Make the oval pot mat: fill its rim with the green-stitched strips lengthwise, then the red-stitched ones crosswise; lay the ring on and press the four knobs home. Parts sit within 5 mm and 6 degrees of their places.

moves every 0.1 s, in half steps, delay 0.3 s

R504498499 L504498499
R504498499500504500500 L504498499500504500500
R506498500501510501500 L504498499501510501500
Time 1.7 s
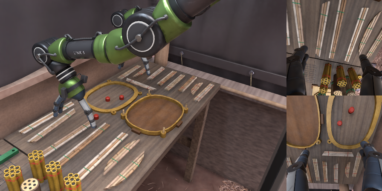C532 R498636523500600501410500544126t500425646i512574647m488574647e555549495 L449636424500600499590500457126t500575645i512426647m488426647e507549396

R507500502500522503500 L506500500501518501500
R510500505501534504500 L508502500501528504500
R512500508501542504500 L511502500501536504500
R515500508503546506500 L513502502501540504500
R515500508503548506500 L514500500501542504500
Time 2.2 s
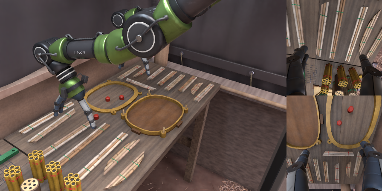C532 R498636523500600501413499550126t500425646i512574647m488574647e557550495 L449636424500600500588500452126t500575645i512426647m488426647e508550396

R517498506501548507500 L514500500500542506500
R520496506500548506500 L514500500500544506500
R520496506500548506500 L513500502500544506500
R520498506498548504500 L513500502500544506500
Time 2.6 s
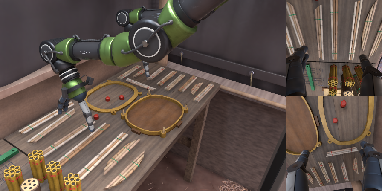C532 R500636525497600503428496569126t500425646i512574647m488574647e562554495 L451637424498600501576502435126t500575645i512426647m488426647e513554396

R521500508498550504500 L514502500498542504500
R522500509497550503500 L514502498500542503500
R522496509496550501500 L517502498499542501500
R525496509497548500500 L519500496499544501500
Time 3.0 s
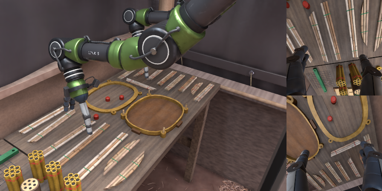C532 R502636526496600504448495586126t500425646i512574647m488574647e569559495 L452637425495600502558504419126t500575645i512426647m488426647e518558395

R524496508497548500500 L519500496497544500500
R527496508496548498500 L517500495497542500500
R524496508496548498500 L517502495496542498500
R525496509496548498500 L519500496496542498500
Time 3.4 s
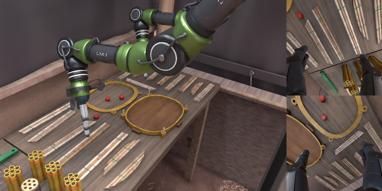C532 R505636528496600503473496596126t500425646i512574647m488574647e574562494 L454637425495600503538504408126t500575645i512426647m488426647e523561394

R524498511497550497500 L520500495496542498500
R524498511497550497500 L517500495497542500500
R525496509499550499500 L519500494499542499500
R525494509499548499500 L519502494497544497500
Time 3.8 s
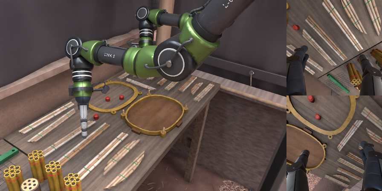C532 R509636529498600502499498600126t500425646i512574647m488574647e579564494 L457638424496600502516502401126t500575645i512426647m488426647e528564393

R527496511499548499500 L519502494497544497500
R527496511499548499500 L520502495497544497500
R527498511499548499500 L519502496499542499500
R524496511499548499500 L519502496499542499500
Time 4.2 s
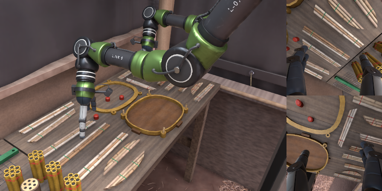C532 R513635531500600501525499597126t500425646i512574647m488574647e584567492 L460638424498600501493501400126t500575645i512426647m488426647e533566391

R524496511499550499500 L521502496499542499500
R524494511500550500500 L523500495499542499500
R527496511500550500500 L524500494500544500500
R528494512500548500500 L526498492500544500500
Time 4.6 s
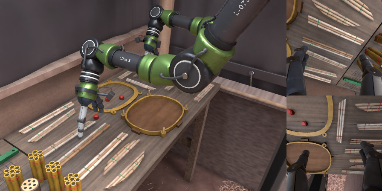C532 R517635533501600500549499587126t500425646i512574647m488574647e589569490 L463639423499600500470500405126t500575645i512426647m488426647e538569388

R528494512500548500500 L529500492500544500500
R527492511500548500500 L527498494500542500500
R528494512500548500500 L527498494500542500500
R527494511500550500500 L527498494501542501500
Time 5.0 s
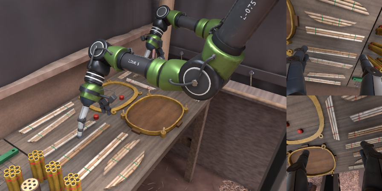C532 R520634535501600499571500571126t500425646i512574647m488574647e594571486 L466639423500600500449500414126t500575645i512426647m488426647e544572384

R526494514500550500500 L528500495501542501500
R526494514501550501500 L528500495501544501500
R526494514501548501500 L526500495500544500500
R525496512503548500500 L526500495500544500500
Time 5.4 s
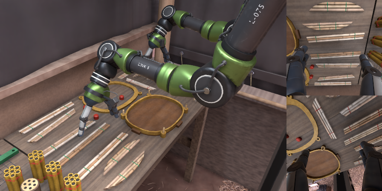C532 R524634537501600499587500550126t500425646i512574647m488574647e599573483 L471639422500600500430500428126t500575645i512426647m488426647e550574380

R527496511501548499500 L523498495500542500500
R525494512501548499500 L526500495500542500500
R525494512500548500500 L526498495501542501500
R525494512500550500500 L528498495501544501500
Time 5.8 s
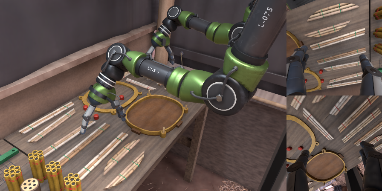C532 R528633540501600499597500525126t500425646i512574647m488574647e603574479 L475639422500600500416500446126t500575645i512426647m488426647e556575375

R526496514500550500500 L530498494500544500500
R526496514501550501500 L530498494500542500500
R526496514501548501500 L530500494500542500500
R528496512501548501500 L528500495500542500500
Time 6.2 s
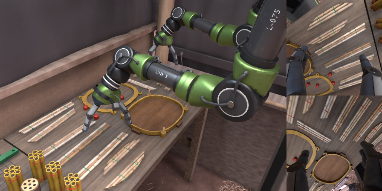C532 R532632542501600499600499499126t500425646i512574647m488574647e606575476 L478639421500600500406500467126t500575645i512426647m488426647e562576371

R527494511500548500500 L527500497503544500500
R525494512501546499500 L524498497503542500500
R524494511501542499500 L521498496503538500500
R519494509501536499500 L519498496500530500500
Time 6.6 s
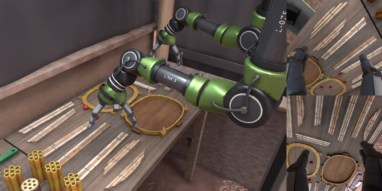C532 R536632544500600499596500473126t500425646i512574647m488574647e609575473 L483639420500600500401500490126t500575645i512426647m488426647e567576366

R514494506500528500500 L516500496500522500500
R510496502500518500500 L511500498500514500500
R506498500
L503498497500504500500
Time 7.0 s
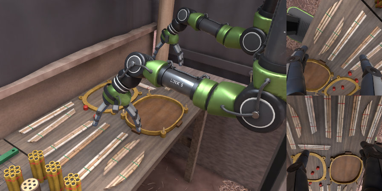C532 R539631546500600499588499452126t500425646i512574647m488574647e610576471 L486639420500600501400500510126t500575645i512426647m488426647e570576363

hold
hold
hold
hold
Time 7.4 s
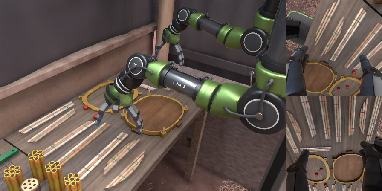C532 R540631546500600499585499447126t500425646i512574647m488574647e610576471 L487639420500600500401500514126t500575645i512426647m488426647e571576363

hold
hold
R503496497
L503498497
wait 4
R503498500 L503500500
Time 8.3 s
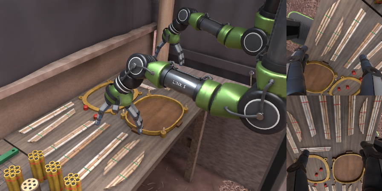C532 R540631546500600499585499447126t500425646i512574647m488574647e611576471 L487638420500600500401500515126t500575645i512426647m488426647e571576363

R504498502 L504500502 B501501500
R507498504 L507500504 B501503500
R510500505 L508500506 B502504500
R511500506 L511500506 B502505500
R515498508 L514498509 B503507500
R517498512 L517498512 B503508500
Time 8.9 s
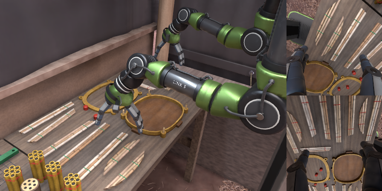C532 R540631546500600499585499447126t500425646i512574647m488574647e610576470 L487639420500600500401500514126t500575645i512426647m488426647e570576362

R519498512 L521498513 B504509500
R522498515 L522500515 B504510500
R525498518 L525500518 B505511500
R526498519 L526500519 B505512500
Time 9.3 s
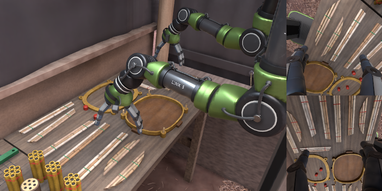C532 R540631546500600499585499447126t500425646i512574647m488574647e607576468 L487638419500600500401500514126t500575645i512426647m488426647e568576359

R529498522 L529500522 B506513500
R530498524 L530498524 B506514500
R532498525 L532498525 B506514500
R533498527 L535498525 B506515500
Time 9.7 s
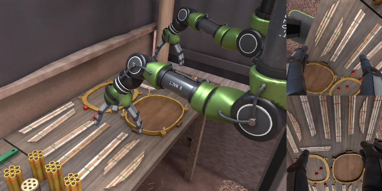C532 R540631545500600499585499447126t500425646i512574647m488574647e603576465 L487639419500600500401500514126t500575645i512426647m488426647e564576355

R536498527 L536500527 B507515500
R537498528 L537500528 B507516500
R537498528 L537500528 B507516500
R537498528 L537500528 B507516500
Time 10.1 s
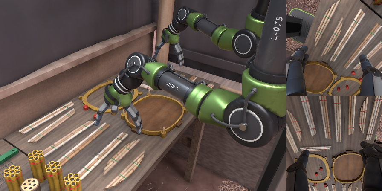C532 R540631545500600499585499447126t500425646i512574647m488574647e598576462 L487638419500600500401500514126t500575645i512426647m488426647e559576350

R537498528 L537498528 B507516500
R537498528 L536498530 B507516500
R537498528 L537498528 B507516500
R536498527 L536500527 B507516500
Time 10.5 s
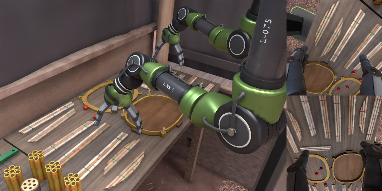C532 R540631545500600499585499447126t500425646i512574647m488574647e593575459 L487639419500600500401500515126t500575645i512426647m488426647e552576345

R533500527 L536500527 B507515500
R533498527 L533500527 B506515500
R532498525 L532498525 B506514500
R533498524 L530498524 B506513500
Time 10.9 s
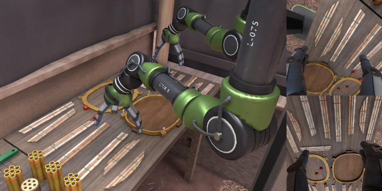C532 R540631545500600499585499447126t500425646i512574647m488574647e587575456 L487639419500600500401500514126t500575645i512426647m488426647e546576341

R530498521 L530498521 B505512501
R528500521 L528500521 B505511501
R525498518 L526498519 B504510500
R523498516 L523498516 B504509499
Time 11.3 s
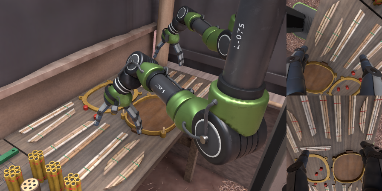C532 R540631545500600499585499447126t500425646i512574647m488574647e582575455 L487639419500600500401500515126t500575645i512426647m488426647e540576338

R521498516 L521498516 B503509500
R519498512 L518500513 B503507500
R515498510 L514500509 B503506500
R512498508 L512500508 B502504500
